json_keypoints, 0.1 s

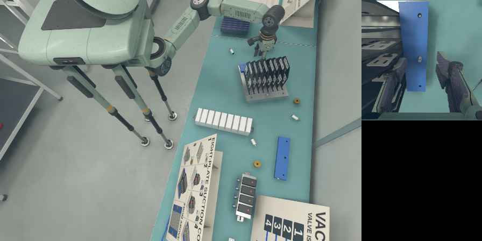R 754 101 83, 1 -3 -100, -16 99 -3, 56. Base. Camera 501 -627 947, -15 37 -91, 99 8 -13
{"arm": {"points": [753.0, 104.4, 202.9, 760.5, 63.0, 84.2, 748.0, 138.1, 81.7]}, "base": [0.0, 0.0, 0.000]}

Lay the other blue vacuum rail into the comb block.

{"arm": {"points": [751.5, 115.0, 221.9, 759.7, 73.8, 103.2, 745.9, 148.7, 100.7]}, "base": [-0.1, -0.1, 0.000]}
